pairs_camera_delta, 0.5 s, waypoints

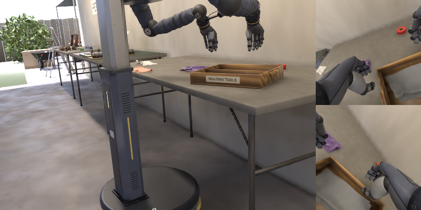R 466 -288 1528, 2 96 28, 48 -25 84, 29, tips 14 25 124, 21 69 126, 4 69 125, -12 69 122, -27 71 109. L 295 -299 1622, 13 97 22, -48 25 -84, 29, tips 15 -25 124, 21 -69 125, 4 -68 125, -12 -69 122, -27 -71 109. Base. Camera 1086, -8 -97 -25

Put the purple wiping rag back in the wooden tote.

R: position x=+0 y=+0 z=+1 rotation rx=+0.0 ry=-0.5 rz=-0.1 thumb thumb_x=+0 thumb_y=+0 thumb_z=+0 index index_x=+0 index_y=-1 index_z=+0 middle middle_x=+0 middle_y=+0 middle_z=+0 ring ring_x=+0 ring_y=+0 ring_z=+0 little little_x=+0 little_y=+0 little_z=+0 | L: position x=+0 y=+0 z=+0 grip=-1 thumb thumb_x=-1 thumb_y=-1 thumb_z=+0 index index_x=+0 index_y=+0 index_z=+0 middle middle_x=+0 middle_y=+0 middle_z=+0 ring ring_x=+0 ring_y=+1 ring_z=+0 little little_x=+0 little_y=+0 little_z=+0 | base forward=+0 left=+0 turn_left=+14.7
